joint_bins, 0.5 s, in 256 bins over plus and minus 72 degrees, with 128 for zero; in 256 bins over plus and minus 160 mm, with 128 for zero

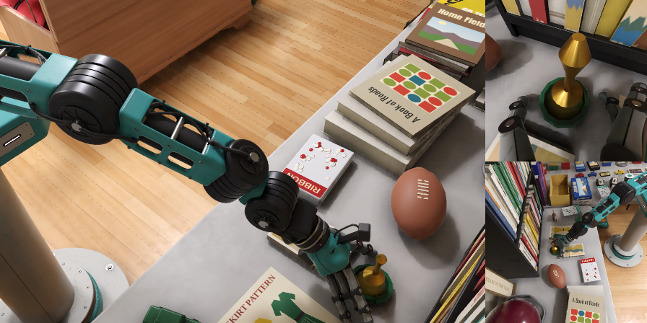R joints -26 89 38 6 2 86, 781 333 19, 74 25 -62, 40 -91 11, 101, tips 0 -62 121, 19 86 109, 0 53 123, -19 86 109. Camera 858 -82 756, -42 50 -76, 77 64 -1

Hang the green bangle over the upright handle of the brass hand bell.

128 122 138 128 125 128 239 128 128 129 128 128 128 128 128 128 128 128 128
